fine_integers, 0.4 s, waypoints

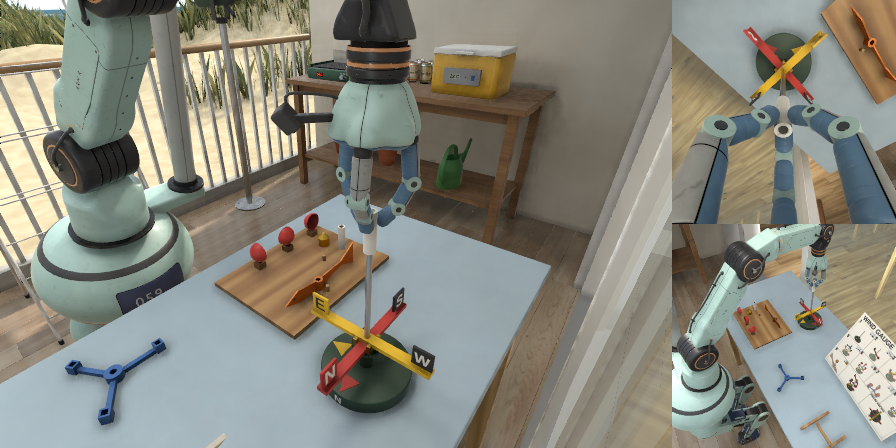R 551 77 1029, -1 -2 -100, -30 95 -2, 10, tips 0 -13 147, 11 6 147, -12 7 146. Base. Camera 758 -238 1240, -55 66 -51, 78 63 -2
55051,7680,102943,4828,-30916,275,1048,0,-1338,14718,1113,598,14731,-1191,677,14612,0,0,0

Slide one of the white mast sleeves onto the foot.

55132,7444,99120,4828,-30875,-302,0,0,-487,14366,412,-52,14281,-741,177,14312,2,20,0
